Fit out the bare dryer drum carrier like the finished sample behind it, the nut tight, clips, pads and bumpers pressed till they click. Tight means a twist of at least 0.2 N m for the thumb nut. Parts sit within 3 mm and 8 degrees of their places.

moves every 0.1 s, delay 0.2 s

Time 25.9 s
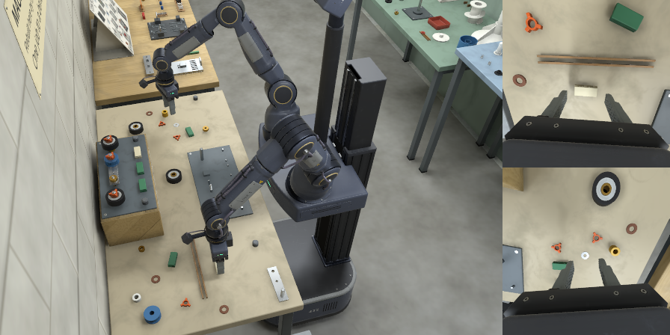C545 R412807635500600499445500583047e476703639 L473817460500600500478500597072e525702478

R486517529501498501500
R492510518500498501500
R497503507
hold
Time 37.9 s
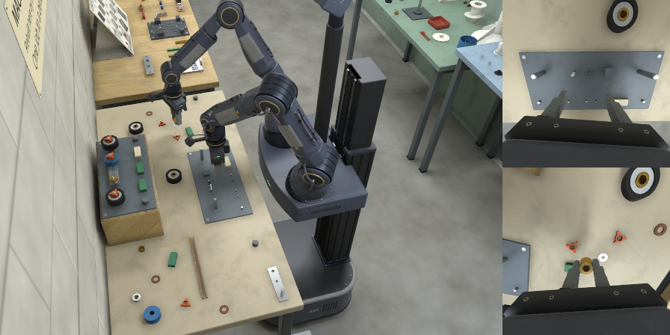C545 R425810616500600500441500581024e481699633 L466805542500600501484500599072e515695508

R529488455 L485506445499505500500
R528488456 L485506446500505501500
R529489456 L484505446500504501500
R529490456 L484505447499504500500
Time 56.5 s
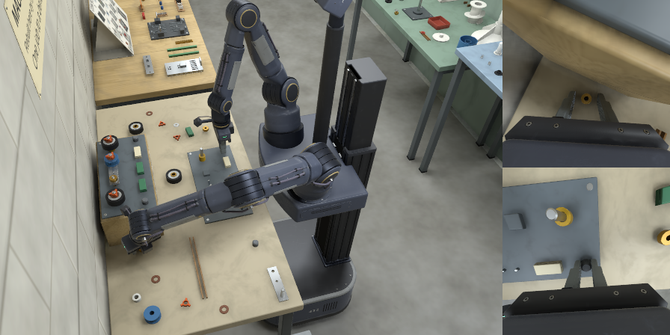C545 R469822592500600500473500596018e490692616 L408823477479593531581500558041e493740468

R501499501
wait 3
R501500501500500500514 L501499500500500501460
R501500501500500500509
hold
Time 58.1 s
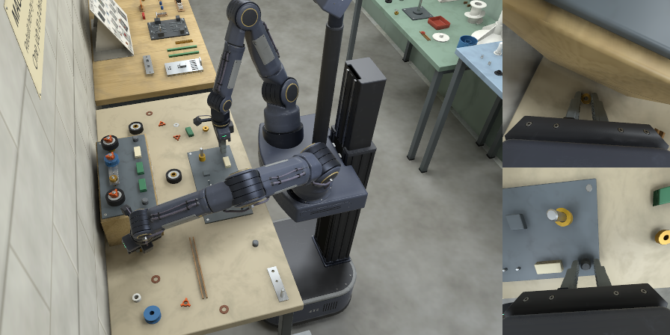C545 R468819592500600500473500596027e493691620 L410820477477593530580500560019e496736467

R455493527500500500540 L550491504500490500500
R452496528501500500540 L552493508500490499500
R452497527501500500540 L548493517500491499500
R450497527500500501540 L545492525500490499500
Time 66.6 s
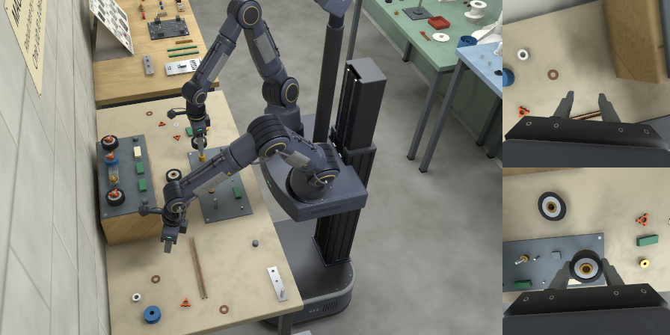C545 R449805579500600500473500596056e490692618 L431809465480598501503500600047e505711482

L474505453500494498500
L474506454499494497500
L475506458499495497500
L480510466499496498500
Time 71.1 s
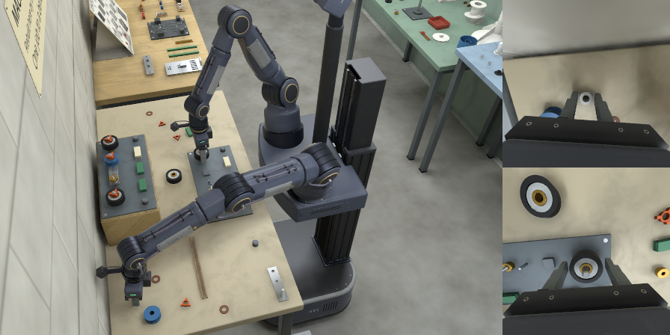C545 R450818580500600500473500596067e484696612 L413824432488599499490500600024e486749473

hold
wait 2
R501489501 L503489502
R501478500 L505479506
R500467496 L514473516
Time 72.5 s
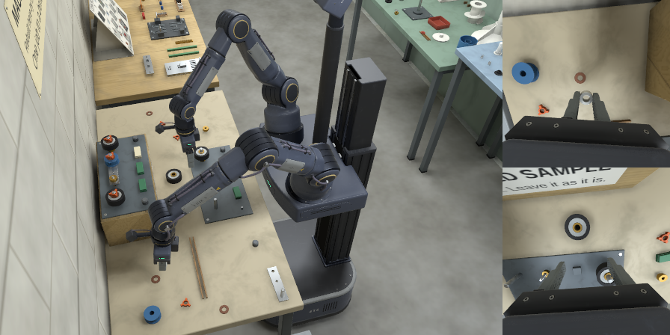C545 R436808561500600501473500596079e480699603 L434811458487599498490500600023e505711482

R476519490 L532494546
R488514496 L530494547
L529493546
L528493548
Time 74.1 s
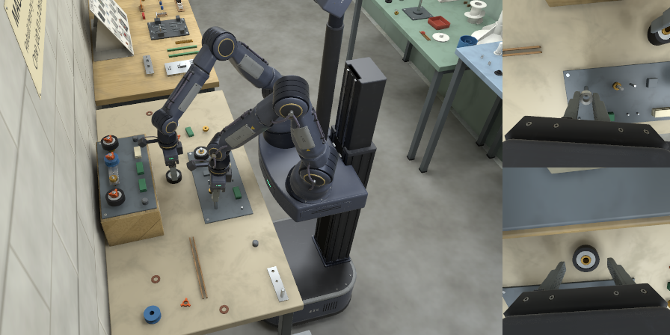C545 R426815556500600500473500596079e471707597 L467808519488599499490500600023e524691505

hold
L501500500
hold
L501500500
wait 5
R501511500 L500502500
R501522500 L500506500
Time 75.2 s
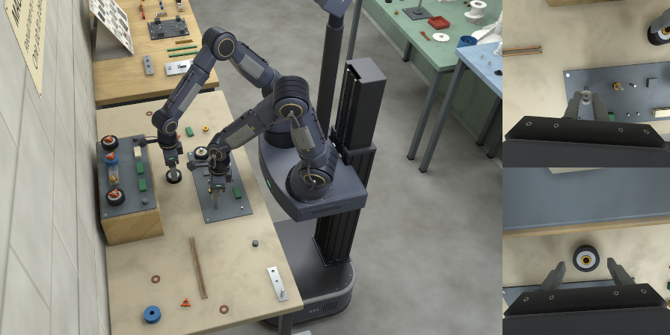C545 R425815556500600500473500596079e471707597 L467808519488599499490500600023e524691505

R501524501 L500508500
R500517501 L501508501
R501508501 L501505501
hold
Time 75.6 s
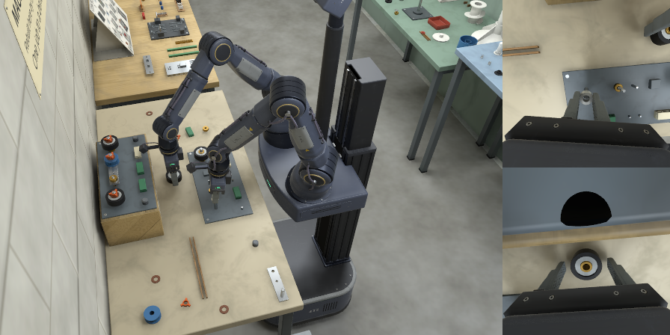C545 R425824556500600500473500596079e468711594 L467811519488599499490500600023e522692506

hold
hold
hold
L501509500
L501519500
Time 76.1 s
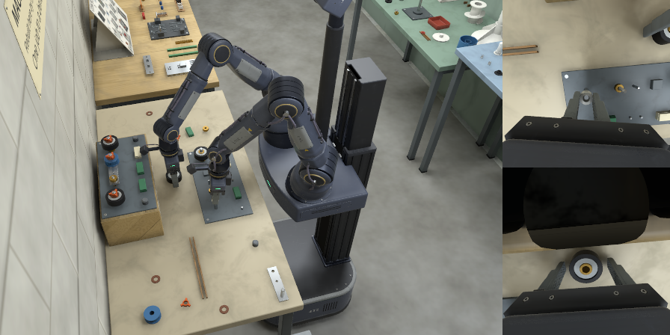C545 R425824556500600500473500596079e468711594 L467812519488599499490500600023e521692506

L501525501
L501523501
L501516500
L501508500
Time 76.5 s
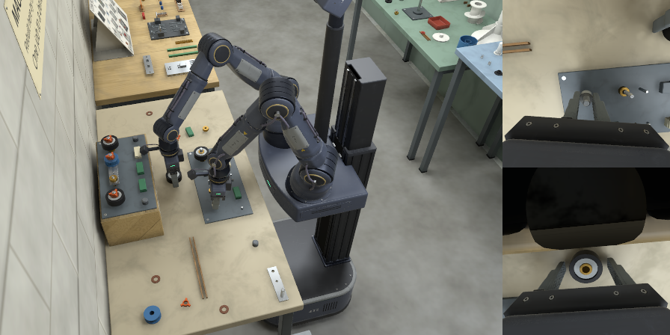C545 R425824556500600500473500596079e468711594 L467820519488599499490500599023e513695508

L501503501
hold
hold
R500499500500500500460 L501500500500500500515
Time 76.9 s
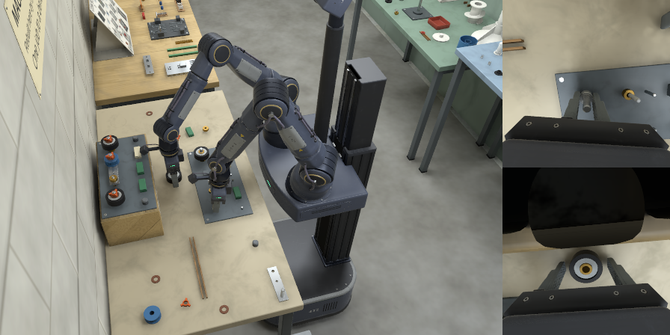C545 R426824556500600500473500596079e468711594 L467823519488599499490500599023e511696509

R500499500500500500460 L501500500500500500509
R501499500500500500460
hold
hold
hold
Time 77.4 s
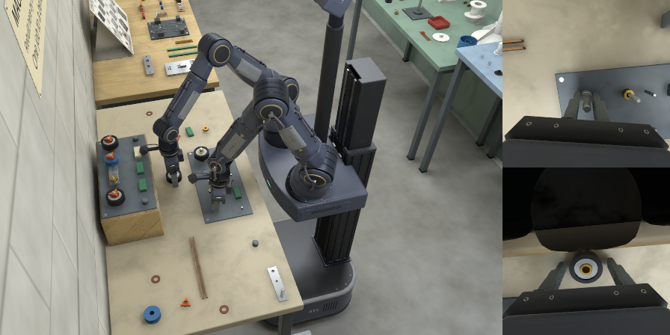C545 R425824556500600500473500596079e468711594 L467823519488599499490500599030e511696509

hold
R501500501500500500460
R501500501500500500490
R501500501500500500490
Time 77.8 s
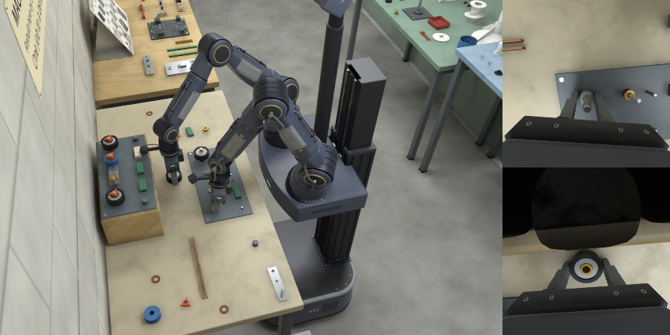C545 R425824556500600500473500596057e468711594 L467823519488599499490500599032e511696509

R501500501500500500490
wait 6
L501489501
L501476501
L501463500500497500500
L504457499500493499500
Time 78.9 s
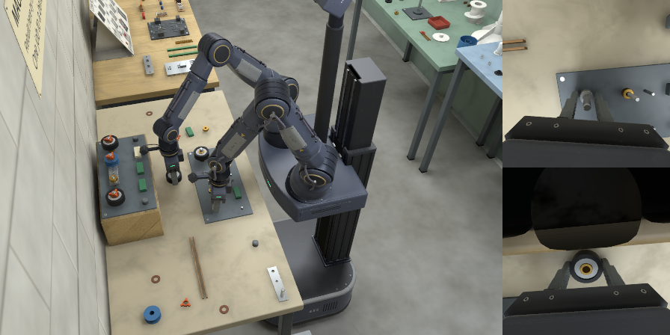C545 R425824556500600500473500596057e468711594 L467818519488599499490500599032e515695508

L512463494500487499500
L521474489500483499520
L528488483500481499500
R501498500 L530496479500481498500
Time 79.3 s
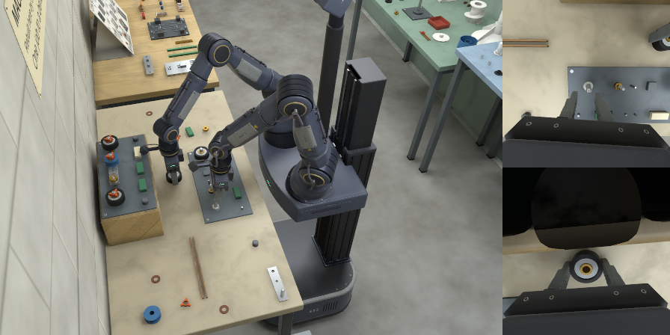C545 R425824556500600500473500596057e468711594 L471804517489599497474500597032e530690504

R502489500 L528501475500481498500
R504478497 L525502472501481499500
R512469488 L524501470501481499500
R523467479 L522501469500481499500
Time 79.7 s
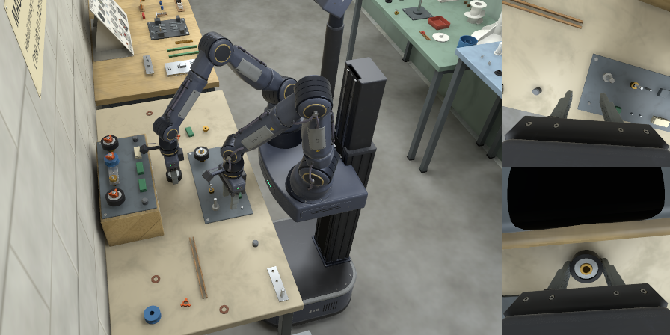C545 R426820556500600500473500596057e470709595 L482804507492600496449500586052e541688500

R531472472 L520501468500481498500
R535480468 L519501468501481499500
R538487465500500500500 L519501467501481499500
R539491464 L519501468500481499500
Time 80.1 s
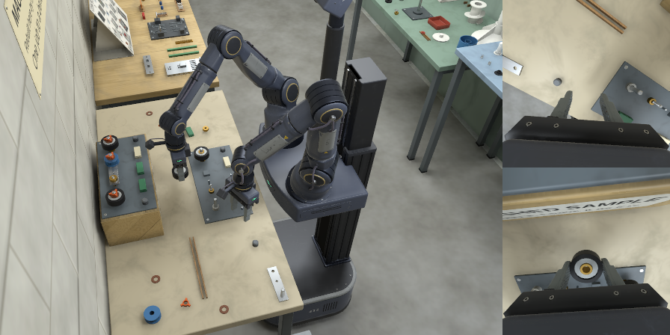C545 R437809545500600500473500596057e478703593 L491804494495600495428500569052e548689497

R539493465 L518501468500481499500
R539494465 L518501468501481499500
R540495464 L518501467501480499500
R538497466 L518500468500481499500
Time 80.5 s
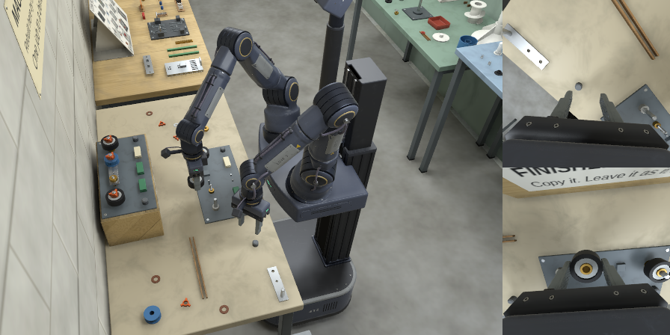C545 R453806531500600500473500596057e486702585 L498805481497600496412500547052e553689495

R529503474 L518501468500481499500
R519509484 L518501469501481500500
R509508493 L518501469501481500500
R504503498 L518500468501481500500
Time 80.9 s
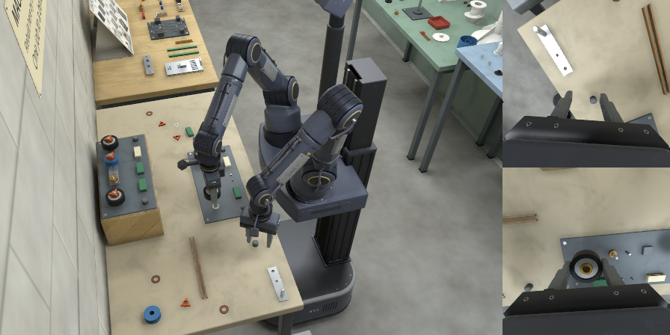C545 R466808520500600500473500596057e491703578 L506806467499600497402500522052e554690494

L518500468501481500500
L518501468501481500500
L518503469501481500500
L517505471500482500500
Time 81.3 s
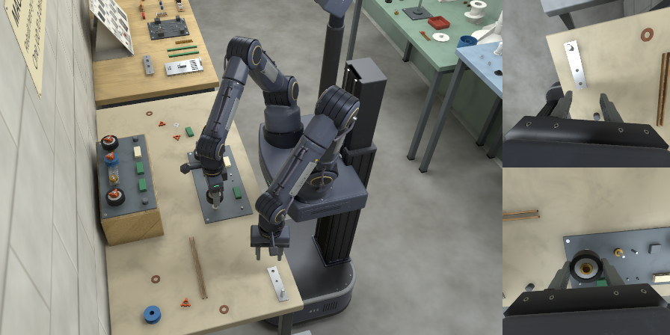C545 R466809519500600500473500596057e492703577 L513806454500600499400500494052e551690493

L512508478500485500500
L508510486500489500500
L504508494500494500500
hold
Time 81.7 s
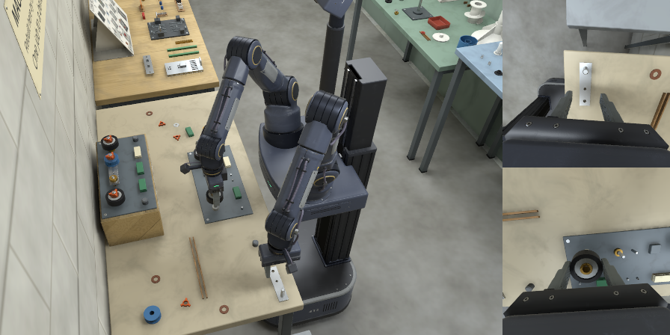C545 R466809519500600500473500596057e492703577 L519810444500600500404500473052e543692489

hold
L501498502500500500500
hold
hold
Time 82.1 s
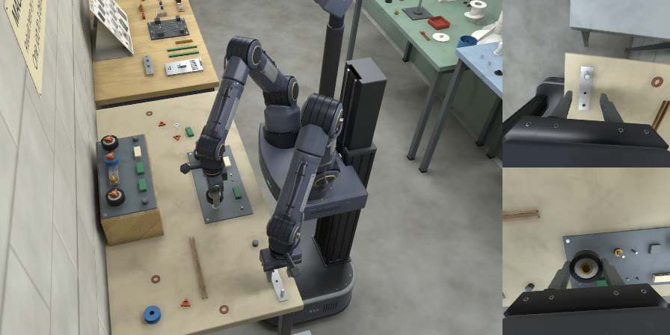C545 R466809519500600500473500596057e492703577 L519810444500600500404500471052e542692489

hold
hold
L500499502
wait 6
R501501502 L501517501
R502504502 L501534502
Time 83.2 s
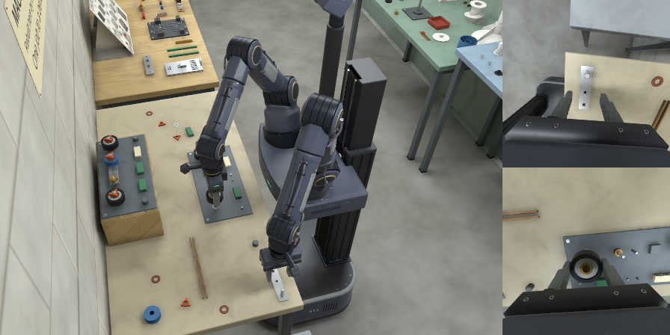C545 R466809519500600500473500596057e492703577 L519810444500600500404500471052e543692489

R501507501 L502537502
R501508501 L501526501
L501512501
L501504501
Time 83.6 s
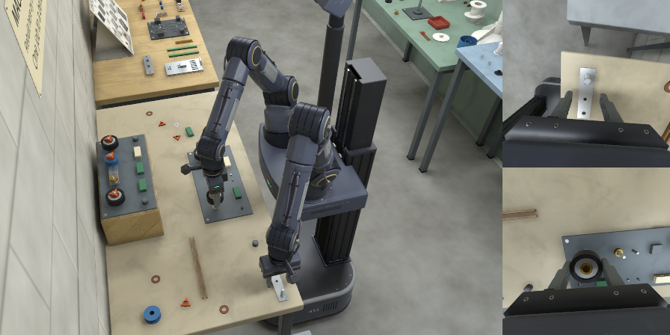C545 R467811519500600500473500596057e491704576 L519822444500600500404500471052e532697482

hold
R500499501
R500500501
R501506501
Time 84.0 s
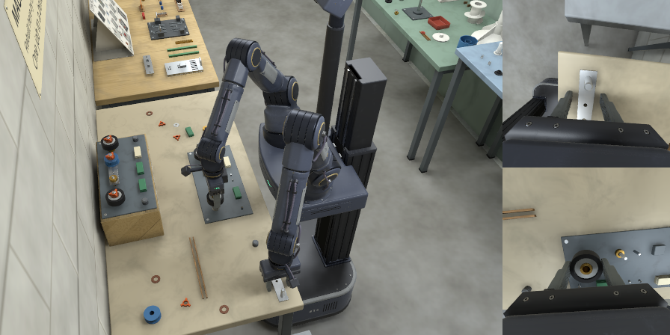C545 R467812519500600500473500596057e491704576 L519825444500600500404500471052e531698481

R501513501
R501517501
R500516501
R500511501
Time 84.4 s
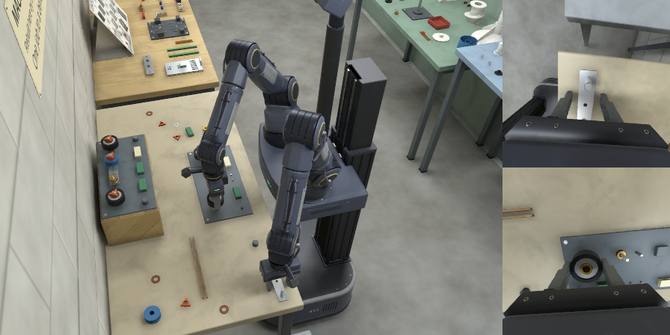C545 R467815519500600500473500596057e490706574 L519825444500600500404500471052e531698481

R501506501
R501502501
hold
hold
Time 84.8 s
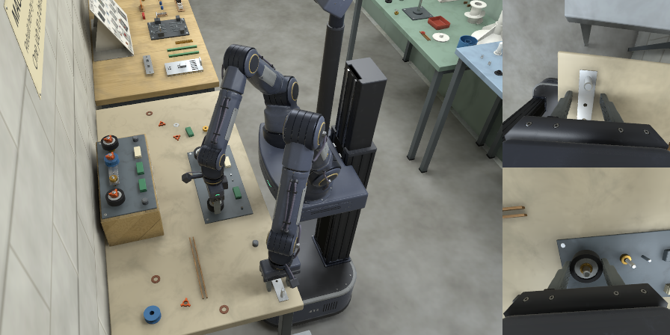C545 R467820519500600500473500596057e489708572 L519825444500600500404500471052e531698481

R501500502500500500514 L501499502500500500460
R501500502500500500508 L501499502500500500460
L500499501500500500460
hold
R500500501 L500499501500500500463
hold
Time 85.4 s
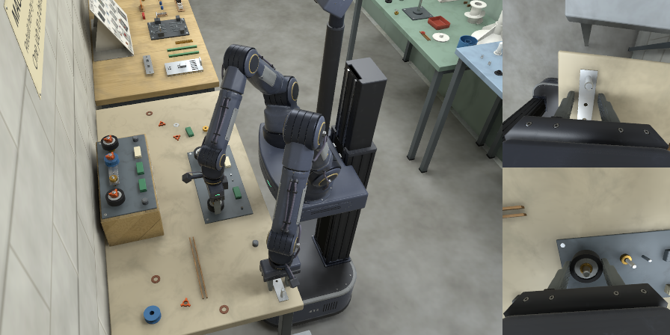C545 R467820519500600500473500596062e489708572 L519825444500600500404500471031e531698481

hold
hold
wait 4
R501488501 L500490505500504500500
R501475502 L498482511500510500500
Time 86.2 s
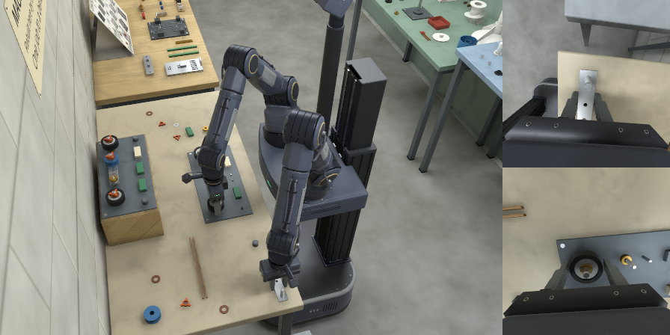C545 R467820519500600500473500596065e489708572 L519825444500600500404500471030e531698481

R499460507 L495480524499520500500
R496453514 L492485537499527500500
R490460528 L489490543500531500500
R484472541500500500481 L488492545501532500500
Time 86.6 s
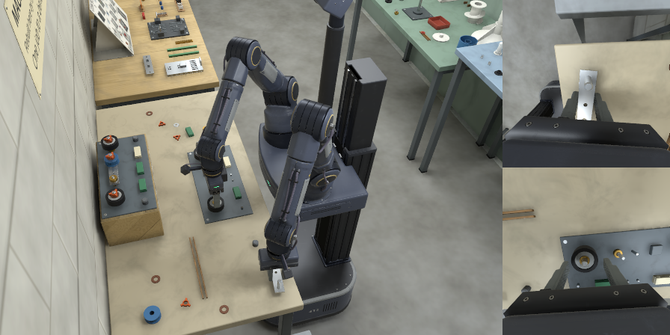C545 R466806522500600500473500596065e492701580 L517818453500600500400500496030e539693488

R480485550 L489493545500532500500
R479493554 L489492546500532500500
R480500554 L489492545500531500500
R479503554 L488492545501532500500
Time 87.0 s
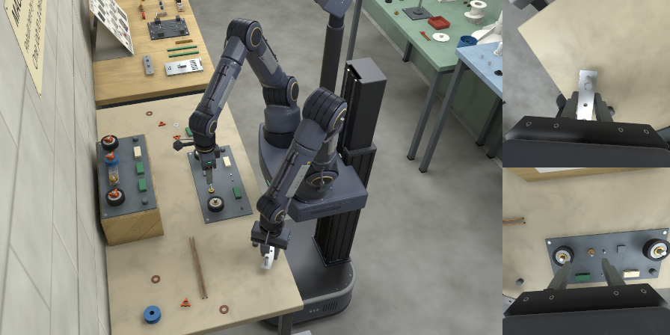C545 R458798540500600500473500596046e491695596 L511816470500600499408500540030e546690493

R479506554 L487493545501532500500
R480508553 L485493544500531500500
R480509554 L483493544500532500500
R480509554 L483493543501532500500
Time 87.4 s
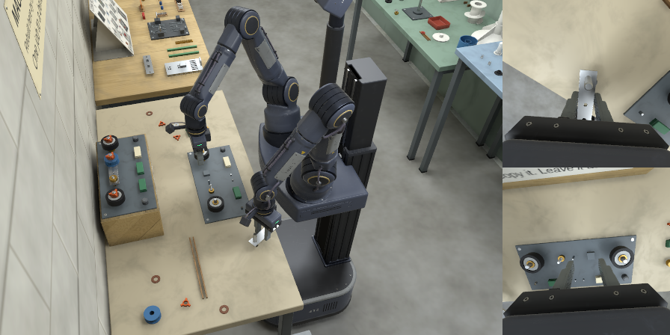C545 R449800561500600500473500596046e489693608 L505813488500600500435501576030e549689495

R480509552 L481493542501531500500
R479510554 L479492542501532500500
R480510552 L478492540500532500500
R480509553 L476493539501532501500
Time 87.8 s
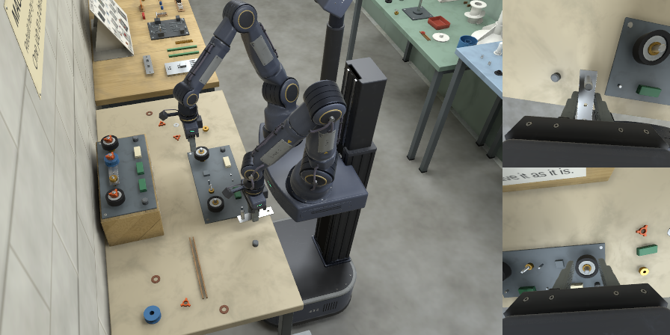C545 R440804583500600500473500596046e487694618 L497810505501600500476501597030e543689498

R480509552 L475493538501531500500
R479509553 L473493538501531500500
R480509552 L473493536500531500500
R480509552 L471493535500532501500
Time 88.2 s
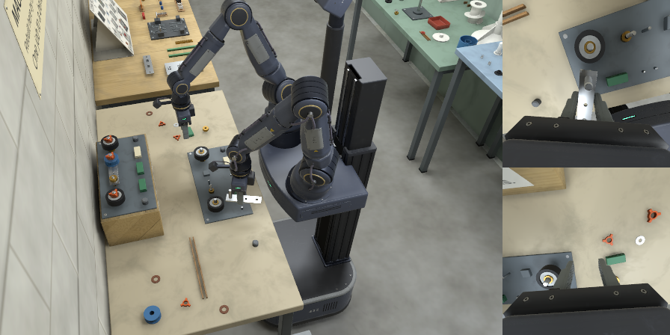C545 R430809604500600500473500596046e483696626 L486808521501600500521500598030e533689503

R481511552 L471493535500532501500
R482512549 L471493534501531500500
R486514538 L470494533501532500500
R491515524 L470497533501532500500
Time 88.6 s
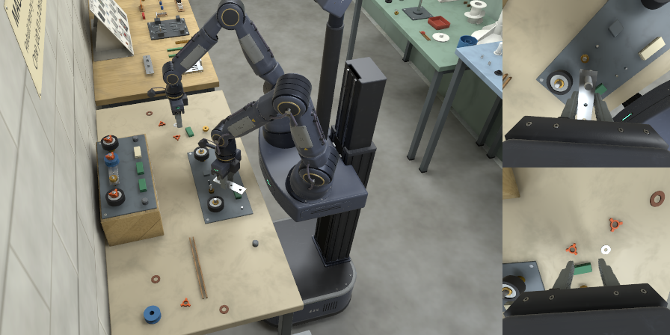C545 R422813625500600500473500596046e478700633 L474805535500600500562500578030e522692507

R496510510 L471503532500531500500
L473508531500531501500
L480514523500526501500
R502499499 L490516512501519501500
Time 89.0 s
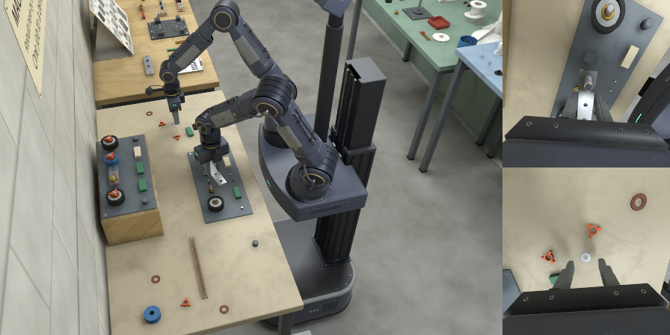C545 R419818632500600500473500596046e474703635 L461806548501600499590500544030e509697513

L497510504501509500500
L500503500
L501499499500500500500
hold
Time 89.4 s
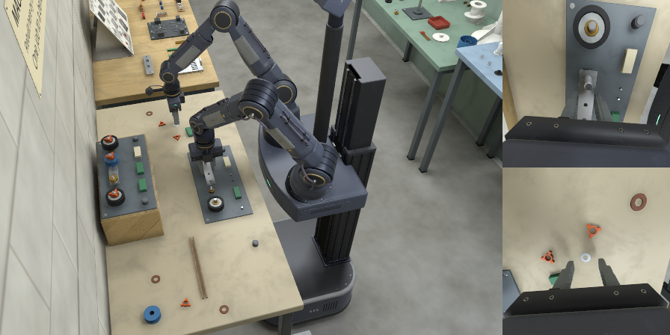C545 R419818632500600500473500596046e474703635 L458811552501600500596499527030e503701514

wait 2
R501499499
R501498498 L502499498
L502499497
hold
L501499499
hold
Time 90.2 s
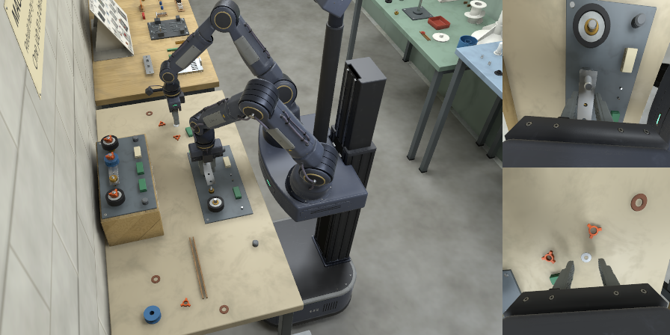C545 R419818631500600500473500596046e474703635 L458811551501600500596499527030e504700514

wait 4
R501507499 L500502500
R500513499 L500504500
R500516500 L500507500
R500513500 L501507500500500501500
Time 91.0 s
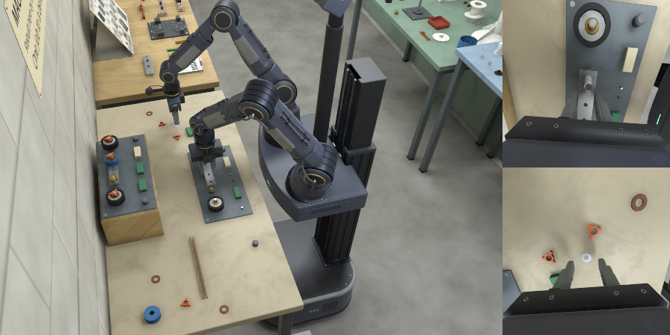C545 R419820631500600500473500596046e473705634 L458812551501600500596500527030e503701514

R501509500 L502505499
R501505499
L501499499
hold
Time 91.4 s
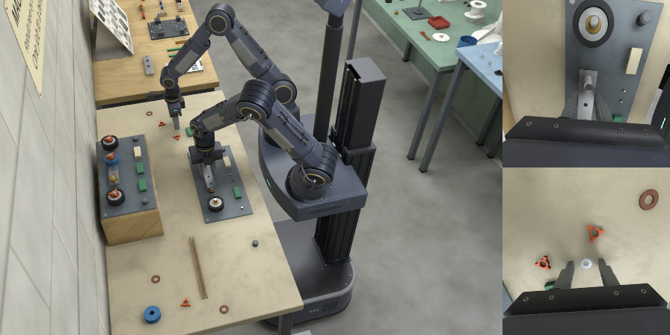C545 R418825632500600500473500596046e470707634 L458814551500600500596500527030e502702515

hold
hold
L501509500
R502499499 L501519500
L501517499
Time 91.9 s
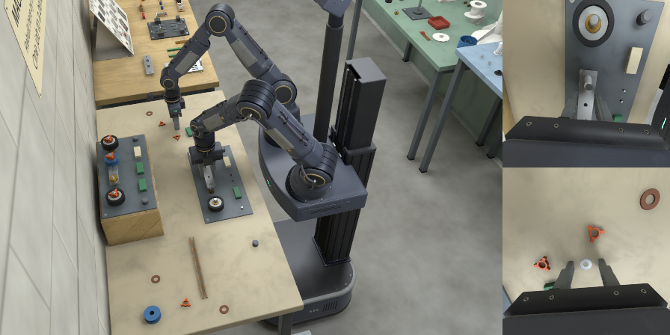C545 R418825631500600500473500596046e470707634 L458815551500600500596500527030e501702515

L501508499
L501502499
hold
hold
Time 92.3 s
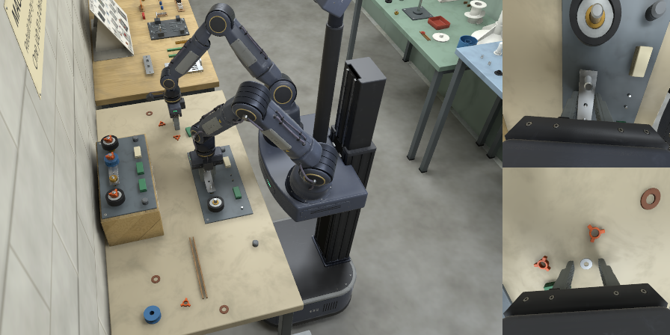C545 R419825631500600500473500596046e470707634 L458821551500600500596500527030e498704516

R500499500500500500460 L501500500500500500514
R500499500500500500460 L501500500500500500508
R501499499500500500460
hold
R501499499500500500463
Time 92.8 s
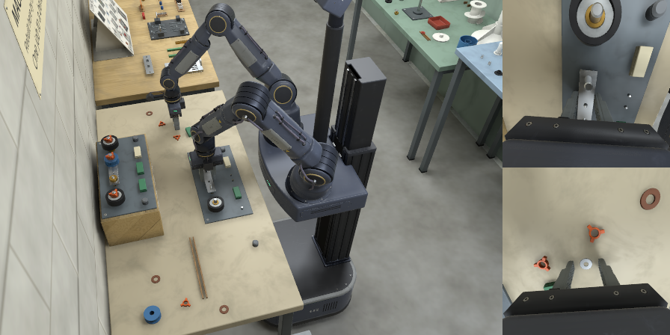C545 R418825631500600500473500596044e470707634 L458821551500600500596500527042e498704516

hold
hold
hold
hold
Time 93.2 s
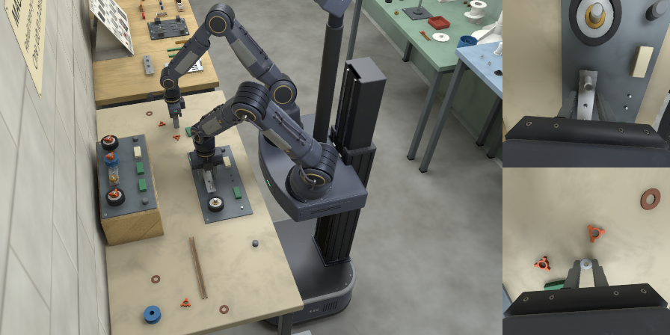C545 R418825631500600500473500596021e470707634 L458821551500600500596500527038e498704516

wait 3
R502488497 L501489499
R504478493 L502477498
R511471479 L506467494500496500500
R517473464 L512467488500491500500
R521478454 L519479480500486500500
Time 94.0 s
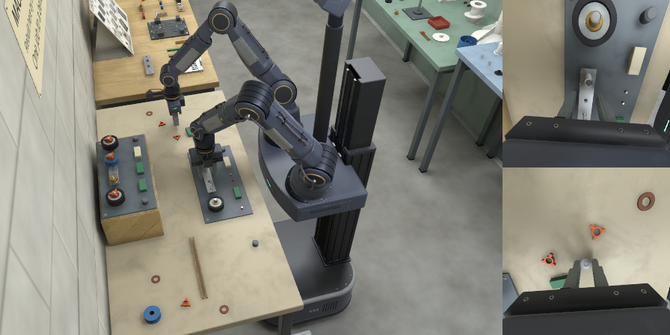C545 R420818628500600500473500596021e475703633 L458813550500600500596500529038e503701514

R523483450 L525493472500483500504
R523487449500500500500 L528501469500481500500
R523489449 L528502468500480500500
R523490449e511492479 L528502468500480500500
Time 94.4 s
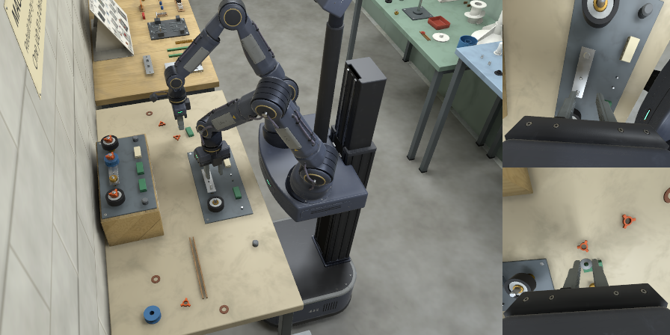C545 R429810608500600500473500596021e482697627 L467808541500600500587500550038e514695508

R523489449 L528502468500481500500
R523489448 L527502467500481500500
R523489449 L525502466500481500500
R524489449 L524503465500480499500
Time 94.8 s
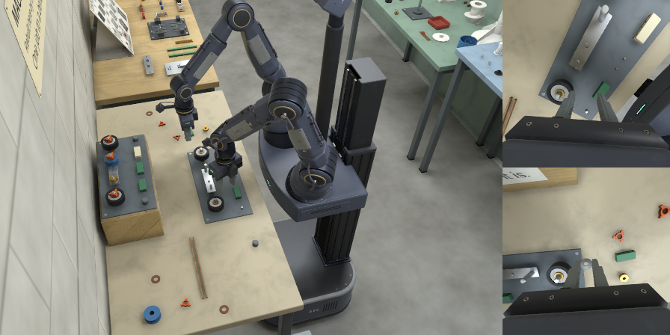C545 R438806588500600500473500596021e487694619 L478809528499600500570500572042e525692503

R523490450 L522503465500481499500
R523491450 L521502464499481500500
R523492449 L520502463499480500500
R522495450 L518502464500481500500
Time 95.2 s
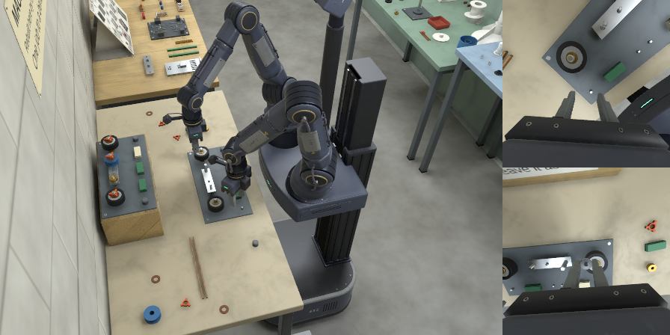C545 R448802567500600501473499596021e490693610 L488810513500600500547500588042e534690498

R523500450 L516502463500481500500
R522509452 L516502462500481500500
R520517456 L515502462499481500500
R513522470 L515504462499481500500
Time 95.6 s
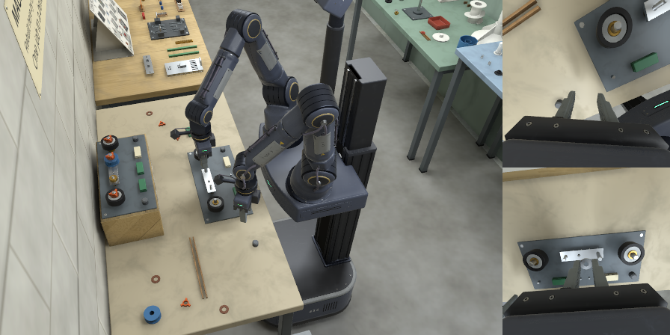C545 R458803547500600501473499596021e491695597 L495811498500600501521499598042e542690494

R508523485 L514506464499481500500
R503515496 L511509473500484499500
L507511485500489500500
L503508493499494500500
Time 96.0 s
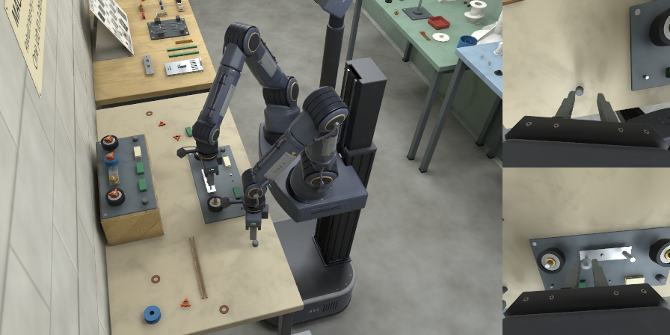C545 R462811538500600500473500596021e490699588 L501814484500600501496499600042e544691492

R501499501 L502503498
hold
hold
hold
